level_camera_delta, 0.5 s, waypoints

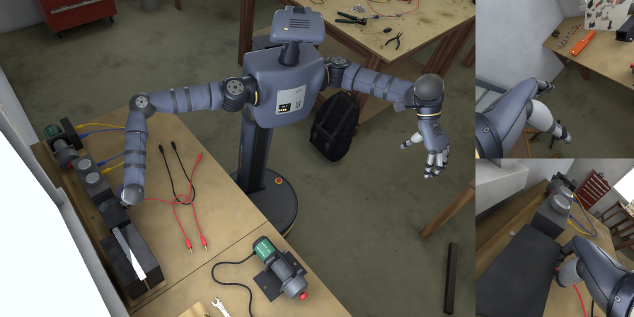R -384 1182 673, -6 100 -4, -56 0 83, 7, tips 11 33 124, 18 54 124, 5 56 124, -10 43 56, -22 42 51. L 579 787 626, 0 100 0, -36 0 93, 96, tips 15 12 123, 21 -106 124, 4 -106 125, -13 -107 122, -28 -104 102. Base. Camera 1248, 4 79 61, 100 -5 0

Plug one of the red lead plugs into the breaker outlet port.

R500503501500500500493t513532485i502482493m500492496r500500500l500500500 L498500499500500500500
